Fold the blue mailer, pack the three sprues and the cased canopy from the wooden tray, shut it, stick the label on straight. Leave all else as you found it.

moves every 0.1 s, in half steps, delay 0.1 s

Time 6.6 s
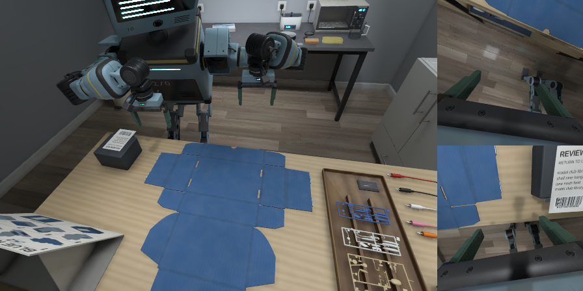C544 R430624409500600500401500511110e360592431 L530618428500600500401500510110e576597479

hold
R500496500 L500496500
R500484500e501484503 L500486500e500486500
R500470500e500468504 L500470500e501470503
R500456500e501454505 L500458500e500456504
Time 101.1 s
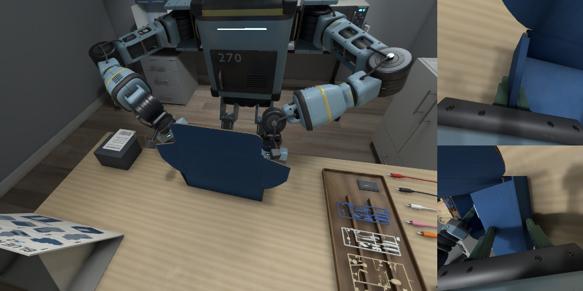C544 R475630375555582484422558523062e396571441 L528647353488590458404500528009e606570383

hold
hold
hold
R507512493501500522500
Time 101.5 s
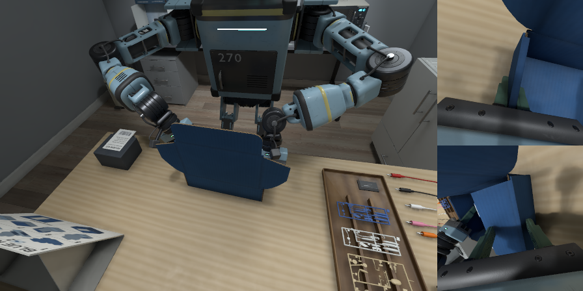C544 R475630375554582484421557524062e396570441 L528647353488590458404500528009e606570383

R509520489500500542500
R508524486495502551500
R504526486488504554500e554458446
R501526487485506552500
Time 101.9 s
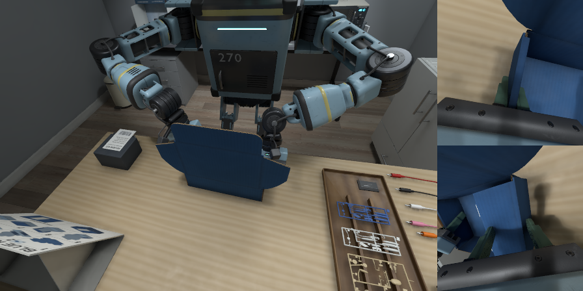C544 R476634373527594482408531524062e406562430 L528647353488590458404500528009e606569383

R499528483481508547500
R497532482478510540500
R498530485480508530500
R499522490488504516500
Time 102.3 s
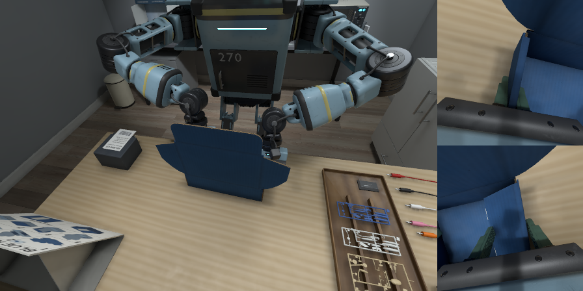C544 R476639371494595468404503527062e417560421 L528647353488590458404500528010e606569383

hold
hold
R500506496498500499500
hold
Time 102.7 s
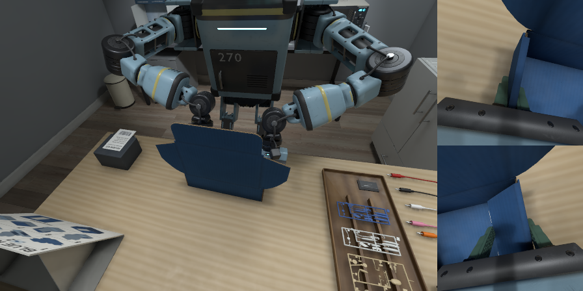C544 R476640370489593465404499528062e418561421 L528647353488590458404500528009e606569383

hold
R494508494492500502490
R489510491484500504490
R486510492487500502472e493502503
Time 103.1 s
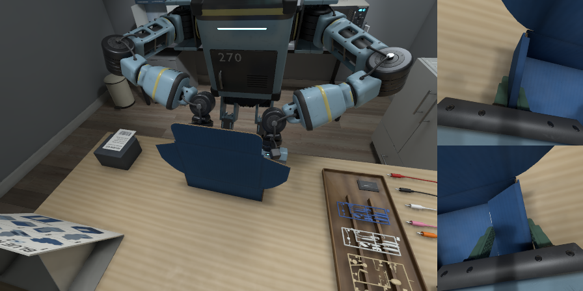C544 R475640370488591460404499528054e417561421 L528647353488590458404500528009e606569383

R486512492496500502500
R494516491501498503500
R496520491503500507500
R496524491503500507500
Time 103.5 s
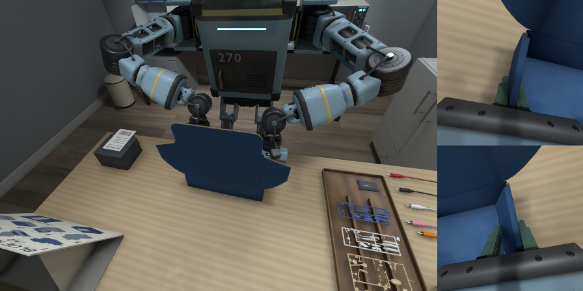C544 R472642370486589457404498528033e416561422 L529647353488590458404500527009e606570383

R497524493501500505500
R499520495
R500514496501500503497
R502508497502500501508
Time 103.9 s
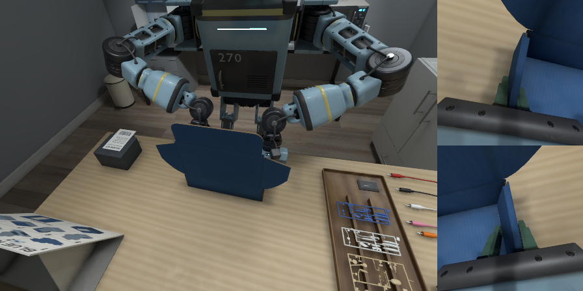C544 R471644369483589457404495528033e417563421 L529647353488590458404500527009e606570383

hold
hold
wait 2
R497506498500502496490
R494506499499502490500
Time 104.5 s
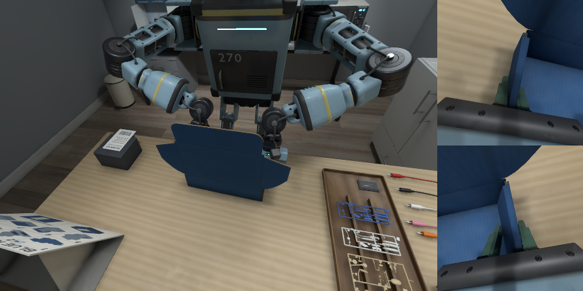C544 R471644369485589457404497528031e417563421 L529647353488590458404500527009e606570383

R490506501497500486490
R488504500496500488490
R488504500497500489490
R488504500500500493490
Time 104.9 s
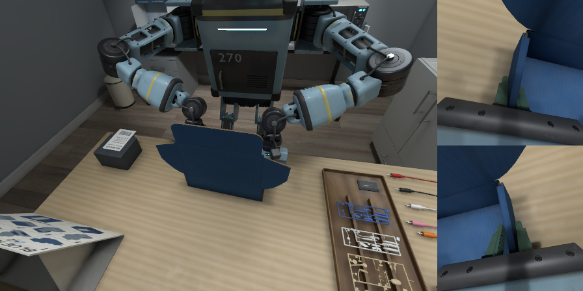C544 R470644370495589454404508528020e410564426 L528647353488590458404500527009e606570383

R488502500502500504490
R489502498505502515491e517486487
R489502498505502515492e521484485
R492502498504500512493e516490489
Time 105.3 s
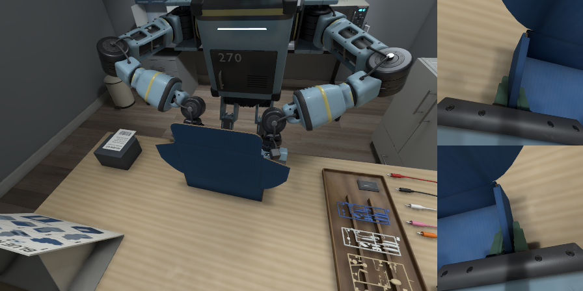C544 R469644370490589456404503528012e412562425 L528647353488590458404500528009e606569383

R493502496502500508494
R493502496501500503494
R496502495500500500495
hold
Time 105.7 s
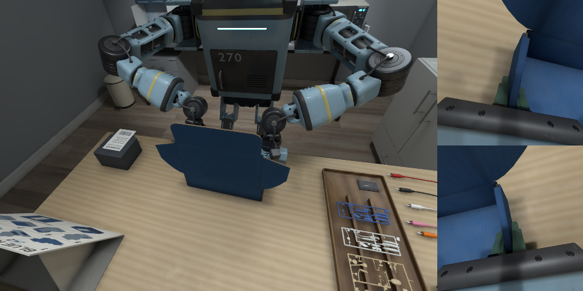C544 R469644370487589457404500528009e413562424 L528647353488590458404500528009e606569383

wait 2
R499510497500500500506
R500518496
R500528496
R500536496500500500506
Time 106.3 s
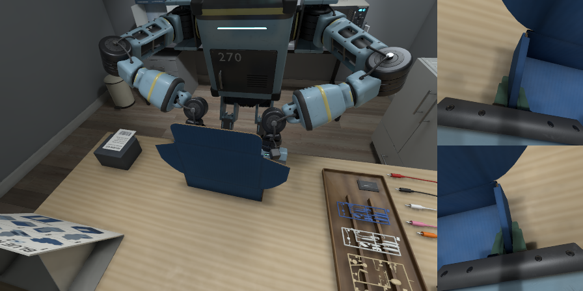C544 R469645370487589456404500528010e414563424 L528647353488590458404500528009e606569383

R500538496
R499538497
R500540496
R500542496
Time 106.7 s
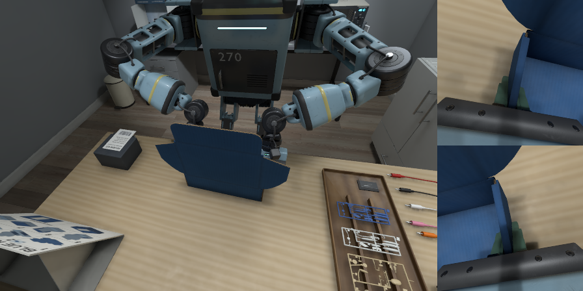C544 R469647370487590458404499528010e414564423 L528647353488590458404500528009e606569383

hold
hold
R500530496
R500522496
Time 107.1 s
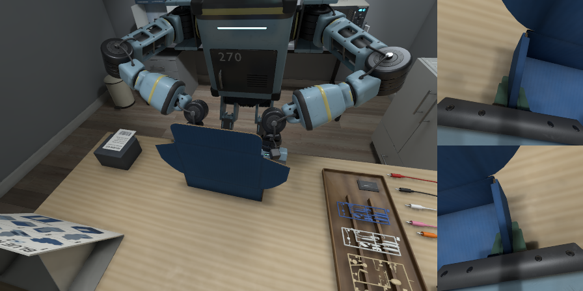C544 R469647370487590458404499528010e414565423 L528647353488590458404500528010e606569383

R501520494
hold
hold
R500506496496500500515e502498497 L499510497495500501515
R502490497 L499494497
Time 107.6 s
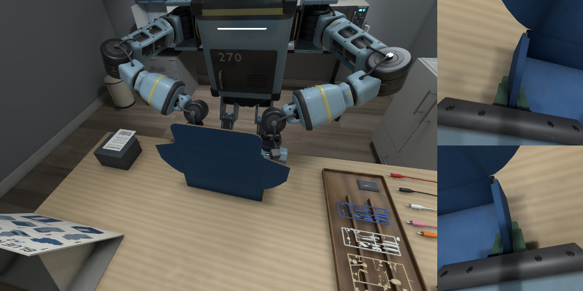C544 R469647370487590459404499528010e414564423 L528647353488590458404500528011e606570383

R506464506497500501500 L502468504497500501500
R507440519 L506442513e514464504
R508432526503500499500 L507432523500502500500e516456505
R507438523505500499500 L508438521504500498500e514460504
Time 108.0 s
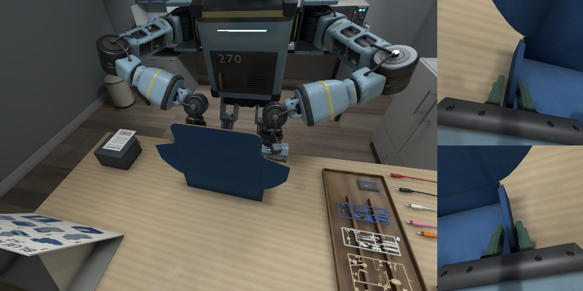C544 R470638372487590458404500528024e412557425 L529638355488590458404500528024e609563384

R503444507508500498500 L503446507509500496500e506466501
R500452493511500497500 L498454496513500498500e498470499
R500472493508500498500 L497472493508500498500
hold
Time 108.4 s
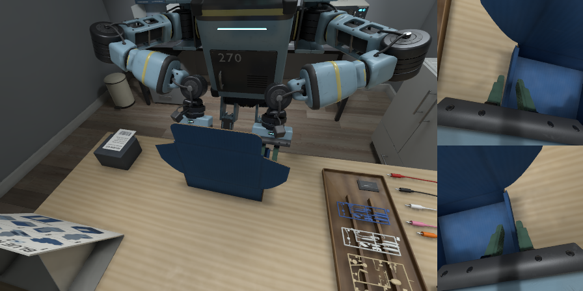C544 R471625373489592463404500528024e411551426 L529627356489592463404500528024e610557384

hold
hold
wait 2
R500504500
R499506502 L500506500
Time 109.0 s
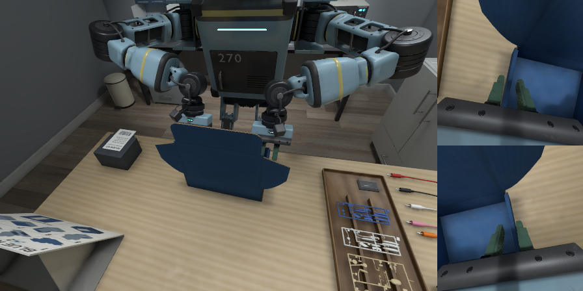C544 R471625373489593464404500528024e411551426 L529626356490593464404500528024e609557384

hold
hold
hold
R502502501501500498476 L499502502502500501476
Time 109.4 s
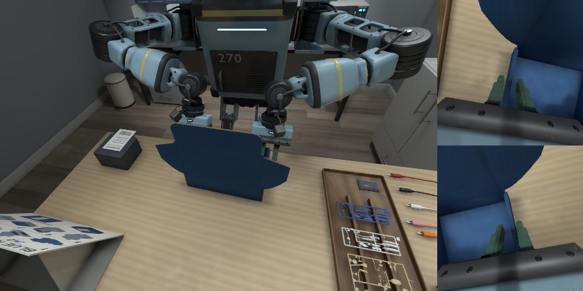C544 R471626374489593464404500528024e411551426 L529627356490593464404500528024e609557384

R500506500 L499504502
R498508499 L499506502500500500500
R497512501 L499510502
R500514500 L499512502
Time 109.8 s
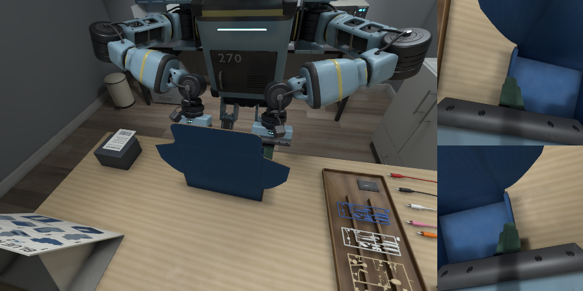C544 R470627373490593464404500528000e411552426 L529628356489593464404500528000e609558384

R502516501 L500516500
R500514500 L498520499
R500512500 L497522501
R499510497 L499528502
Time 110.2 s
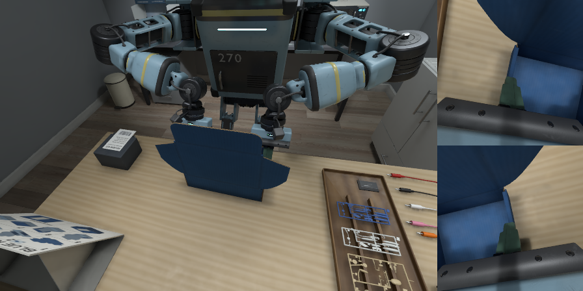C544 R471629374490593464404500528000e411553425 L529629356489592463404500528000e609559383

R501510498502500501500 L500534500
L502536501
L502538501
hold
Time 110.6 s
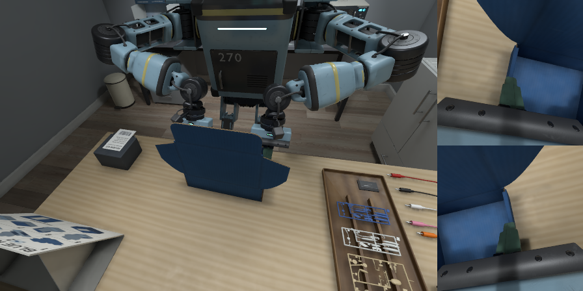C544 R471629374489593464404500528000e412553425 L529629356489592462404500528000e609559383

R498510499 L502536501
R498512499 L502528501
R499516497 L502520501
R498524499 L502516501
R498530499 L502514501
